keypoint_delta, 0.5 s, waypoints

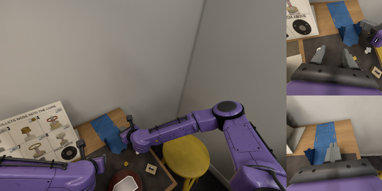R -118 602 430, -55 53 65, 76 0 65, 1. L -201 565 250, -13 79 60, 98 1 21, 56. Base. Camera 669, 0 64 77, 100 0 0

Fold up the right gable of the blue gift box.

R451451540570578455566578445 L501501499 B500500500
